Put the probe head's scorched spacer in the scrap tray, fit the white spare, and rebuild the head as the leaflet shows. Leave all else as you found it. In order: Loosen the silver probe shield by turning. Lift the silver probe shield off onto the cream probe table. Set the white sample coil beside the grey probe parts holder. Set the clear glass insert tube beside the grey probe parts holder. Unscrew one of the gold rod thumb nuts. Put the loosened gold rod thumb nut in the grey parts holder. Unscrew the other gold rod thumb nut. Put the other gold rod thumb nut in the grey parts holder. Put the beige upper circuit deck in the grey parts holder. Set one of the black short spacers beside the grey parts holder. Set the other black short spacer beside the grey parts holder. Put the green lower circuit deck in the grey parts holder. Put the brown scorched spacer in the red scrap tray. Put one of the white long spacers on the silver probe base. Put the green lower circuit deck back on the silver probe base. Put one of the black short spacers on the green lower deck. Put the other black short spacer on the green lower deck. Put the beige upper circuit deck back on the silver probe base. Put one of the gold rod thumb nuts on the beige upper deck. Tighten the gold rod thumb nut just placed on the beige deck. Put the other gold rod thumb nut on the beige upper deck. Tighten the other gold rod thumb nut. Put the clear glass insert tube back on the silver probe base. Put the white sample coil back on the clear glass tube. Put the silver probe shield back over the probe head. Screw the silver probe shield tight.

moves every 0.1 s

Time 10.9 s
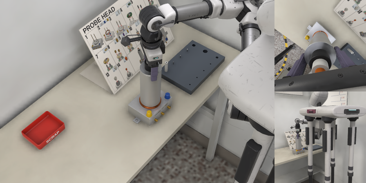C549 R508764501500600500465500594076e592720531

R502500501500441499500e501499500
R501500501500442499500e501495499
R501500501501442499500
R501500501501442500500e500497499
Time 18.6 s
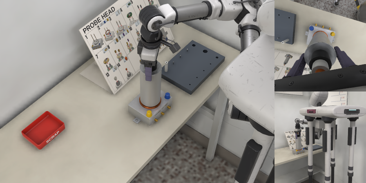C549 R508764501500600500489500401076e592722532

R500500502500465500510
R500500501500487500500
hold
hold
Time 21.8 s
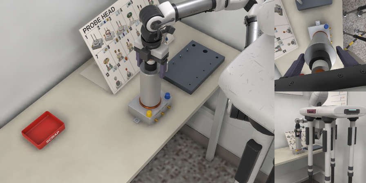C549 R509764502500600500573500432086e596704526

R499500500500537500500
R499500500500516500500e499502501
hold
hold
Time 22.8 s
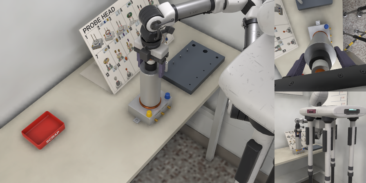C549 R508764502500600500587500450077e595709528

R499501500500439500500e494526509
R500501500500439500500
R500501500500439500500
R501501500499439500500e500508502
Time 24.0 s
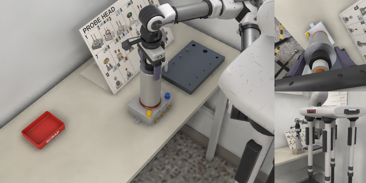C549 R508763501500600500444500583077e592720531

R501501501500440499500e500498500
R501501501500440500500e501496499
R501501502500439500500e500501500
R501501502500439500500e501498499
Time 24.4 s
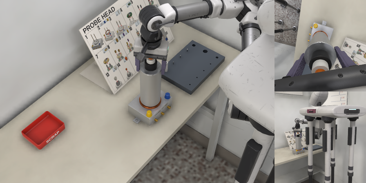C549 R508763501500600500400500508077e592719531

R500502502501440500500e500501500
R500501502501440500500e500501500
R500501502500440500500e500501500
R500501502500439500500e500498499
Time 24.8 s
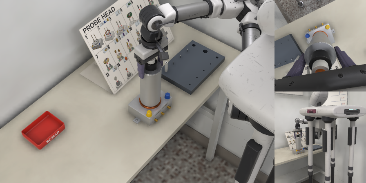C549 R508763501500600500431500427077e593719531

R500501502500439500500e501500500
R500501502501440500500
R499501501501444500514
R499501501501464500509
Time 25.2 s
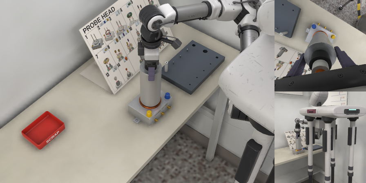C549 R508763501500600500508500400077e591723532

hold
hold
R500501501500500500500
hold
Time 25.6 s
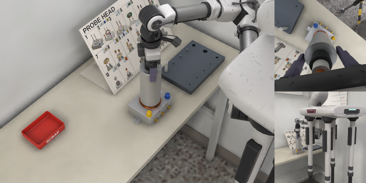C549 R508764502500600500513500401086e591725532

R500500500500504500500
R500500500501523500500
R500500500500542500500e506482496
R500500500500552500500
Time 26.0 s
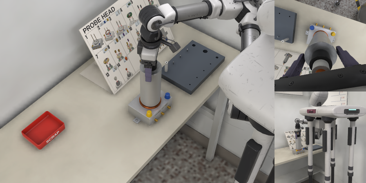C549 R508764502500600500471500404086e592721532

R500500499500554500500
R500500500500554500500
R500500500500554500500
R500500500500555501500
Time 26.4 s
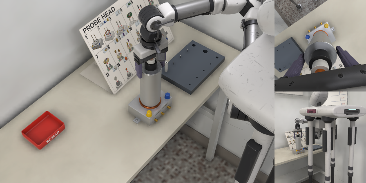C549 R508764502500600500411501454086e594712529

R501500500500555501500e505486494
R501500500500554500500e502493497
R500501500500554500500e499500500
R499501500500554500500e499499500
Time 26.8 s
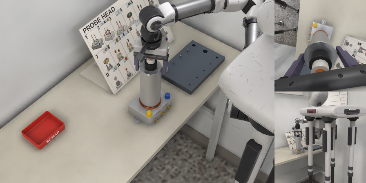C549 R508764502500600500405500532086e595708527

R500500500500550500484e500499500
R500500500500533500500
R500500500500515501500
hold
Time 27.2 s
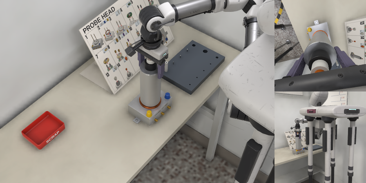C549 R508764502500600500426500567076e595707527

hold
hold
hold
R500499500500477500500
R500499500500455500500
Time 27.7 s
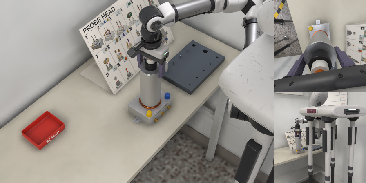C549 R508764502500600500418500558076e595708528

R500499500500446500500
R500499500500445500500
R500499500500445500500
R500499500500445500500
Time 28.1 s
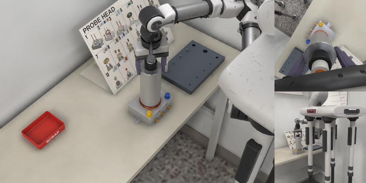C549 R508764502500600501402500481076e593718531

R500499500500445500500e499504501
R501499500500446500500
R501499500500446500500e502497499
R500499500500445499500e500498500
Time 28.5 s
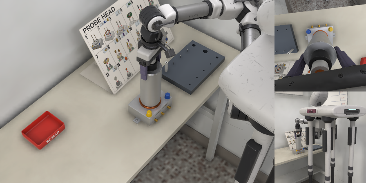C549 R508764502499600500455500411076e592721531

R500497499500445499500
R500495499500449499500
R501495500500468500500
R501497500500488500500
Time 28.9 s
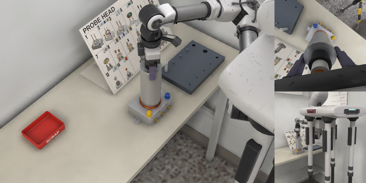C549 R508763502500600500512500401076e591725532

hold
hold
R500488500
R500476500
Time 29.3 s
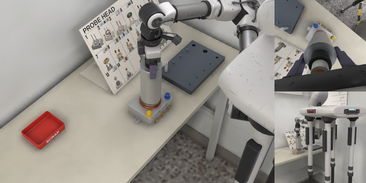C549 R508760502500600500512500401076e591724532

R500463501
R500455501
R500452501e496473494
R500453500e495473493
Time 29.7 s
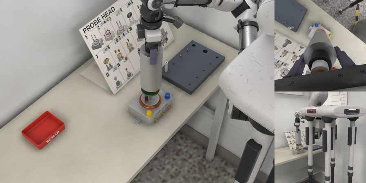C549 R508741502500600500512500401076e589715531

R499454500e494474492
R499456499
R499463497501501500500
R498472493501502500500
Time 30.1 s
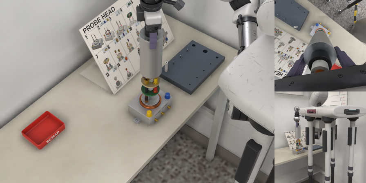C549 R508725501500600500511500401076e586705527

R492485481500508500500
R486495469500515500500
R483500463500523500500e486472486
R482500463500531500500e483476487
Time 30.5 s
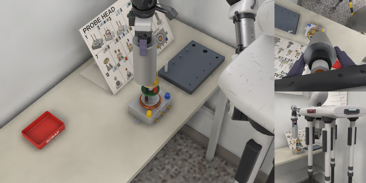C549 R503723490500600500491500400076e580696523

R485504467500541501500e478490494
R487511471500548501500e476501499
R486517469500550500500e479497496
R485521464499550500500e480488490
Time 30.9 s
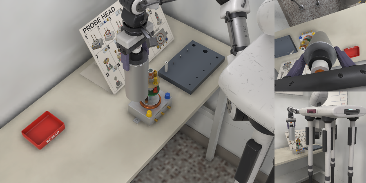C549 R495728475501600500425501434076e570693521

R485525462500551500500e473496493
R485529463500552501500e465508497
R484535465500552501500e458522501
R484538467500552500500e458523499
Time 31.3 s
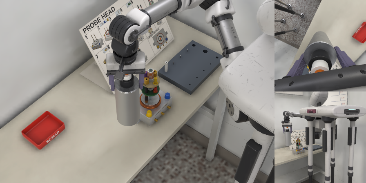C549 R488742460500600501400500504076e556695520

R485542470499552500500e460526498
R488544474500552501500e465529499
R492547480500548501500e470532500
R494549486500541500500e477529500
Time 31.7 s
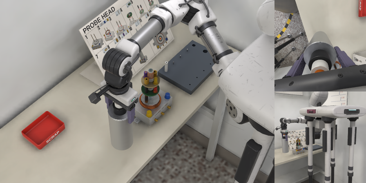C549 R483762450500600501428500569076e541707519

R496544491499532500500
R498535494500523500500
R499524498500515500500
R500515500500507500500
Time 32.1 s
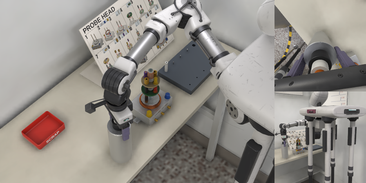C549 R482776447500600500451500587076e536712519

R501508500
R501503500500500500518
R500502500
hold
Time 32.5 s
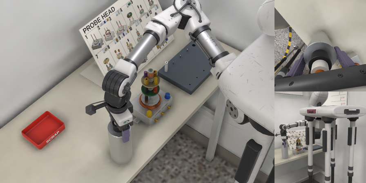C549 R482778448500600500453500588080e536713519

hold
hold
hold
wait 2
R500488500
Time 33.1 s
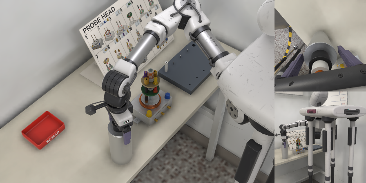C549 R482778448501600500452500588094e536713519

R500475499
R499464500
R499459501500501500460
R500460502500501500460
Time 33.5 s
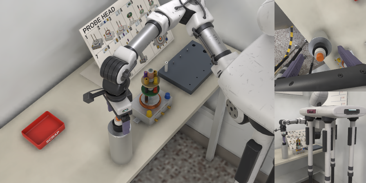C549 R481765448500600500453500588094e538707518

R503465505500502500460
R509473519500506500460
R516480534500513500460
R522487545500521500473
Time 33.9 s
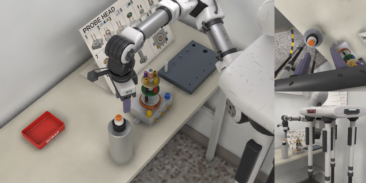C549 R487752458500600500466500594054e547702521

R525492550500528500500e554500519
R525497552500534499500e555501515
R523500552500539499500e549512515
R521504551500540500500e546514511
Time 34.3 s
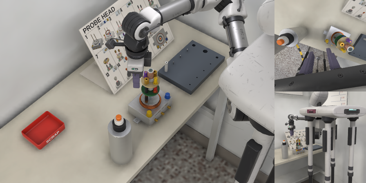C549 R498750479500600500517500598034e570704527

R520508550500539500500e547508506
R520512550501533499500e546505502
R519515547501526499500
R514518533500518500500
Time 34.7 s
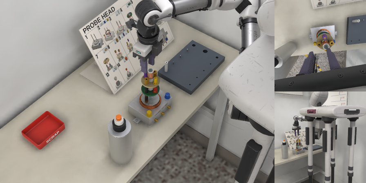C549 R506756499500600500559500581034e590708528

R508519517500511500500
R503513506501505500500
hold
hold
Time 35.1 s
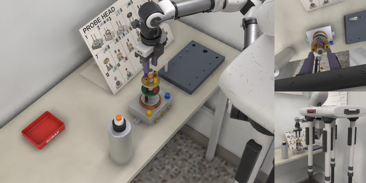C549 R508760502500600500564500577034e594710528

hold
R500508500
R500515500
R500516500
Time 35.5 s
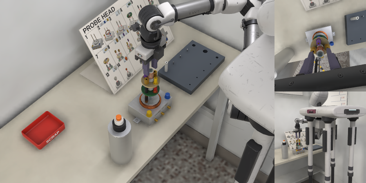C549 R508764502500600500564500577034e594711529

R500513500
R501509499
R501505499
R500501500500501500500
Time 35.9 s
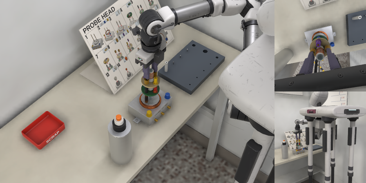C549 R508768502500600500564500577034e594713529

hold
hold
R500500500500500500481
hold
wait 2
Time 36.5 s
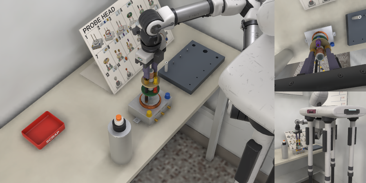C549 R508768502500600500565500576024e594712529

hold
hold
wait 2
R500490500
R500479499
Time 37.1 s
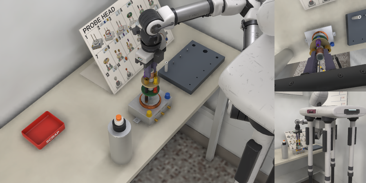C549 R508766502500600500565500576020e594712529

R501471499
R504469500
R513475509
R524483519
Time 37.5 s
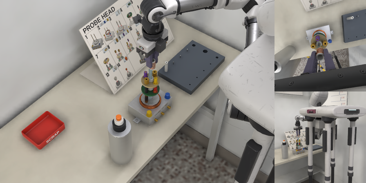C549 R510754503500600501565500576020e597707527

R534493527
R539500532
R540506535
R539510536e544508484
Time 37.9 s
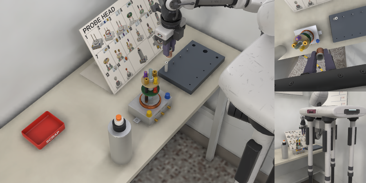C549 R526753515500600500565500576020e615713522

R539514535e542505481
R539515533
R539519532
R539523533
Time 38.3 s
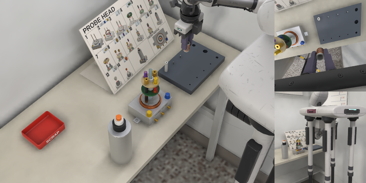C549 R544760529500600500565500576020e631718514

R538524532
R537524531
R536528530
R535533529
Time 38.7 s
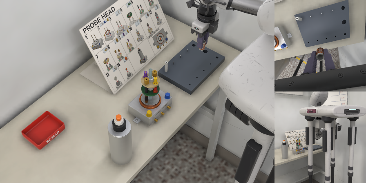C549 R560771542500600500565500576020e642727507

R532537529
R528539527500499500500
R523544522
R518547517
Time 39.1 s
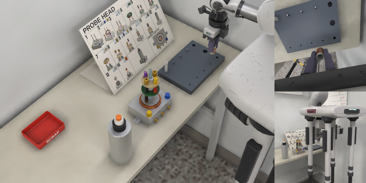C549 R573788553500600499564501577020e647737502

R511543511
R506534506
R502523502
R501513500
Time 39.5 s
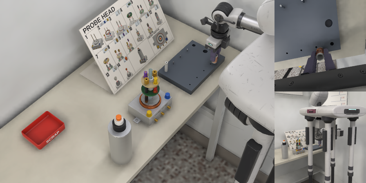C549 R576803556500600500564500577020e648744501

R500506500
R500503500500500500514
hold
hold
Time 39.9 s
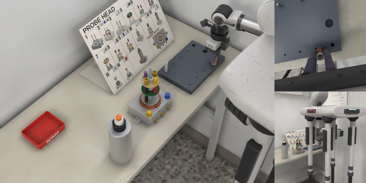C549 R576805556500600500564500577020e648745501

hold
hold
hold
hold
hold
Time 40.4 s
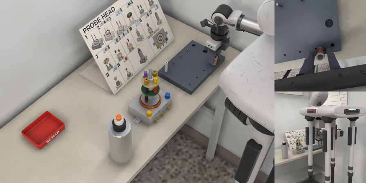C549 R576805556500600500564500577034e648745501

R499490499e499499501
R499479498500500500494
R497466496
R493458493
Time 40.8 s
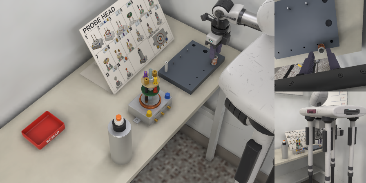C549 R575794555500600500564500577033e648741501

R485456486500500500504
R477459480
R470463476
R467467474
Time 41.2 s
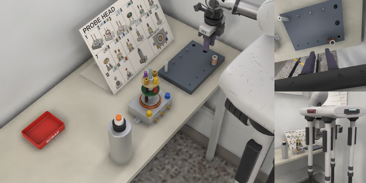C549 R564777546500600500564500577028e645732505

R466471472
R467474470
R464477470
R461480469e472485519
